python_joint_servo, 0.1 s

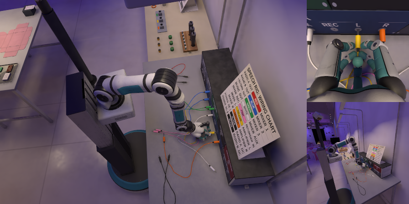R joints 28 62 114 -20 -39 146, 577 -216 887, 66 -11 -74, -69 -48 -54, 21, tips 0 -25 147, 24 -8 147, 6 8 142, 12 -17 93, -9 -3 143. Torso joints 876. Base. Camera 263 -729 2225, 2 54 -84, 96 -23 -13
arm.servo_j([0.493, 1.080, 1.993, -0.349, -0.672, 2.542])
arm.gripper.move(0.021)
arm.move_thumb(0.000, -0.025, 0.147)
arm.move_index(0.024, -0.008, 0.147)
arm.move_middle(0.006, 0.008, 0.142)
arm.move_ring(0.012, -0.017, 0.093)
arm.move_little(-0.009, -0.003, 0.143)
torso.move(0.876)
base.move(0.000, 0.000, 0.000)

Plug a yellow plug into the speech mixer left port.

arm.gripper.move(0.015)
arm.move_index(0.023, -0.008, 0.147)
arm.move_middle(-0.001, -0.001, 0.137)
arm.move_little(0.001, 0.000, 0.138)
